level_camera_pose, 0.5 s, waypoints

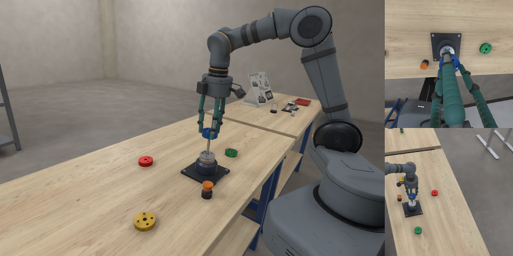R 84 286 712, -2 100 3, -12 -3 99, 56. Base. Camera 1323, 2 36 93, 100 -7 0
R521572428498600503488497599056 B500500500

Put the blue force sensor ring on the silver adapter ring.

R521574428497600503489496599047 B500501500
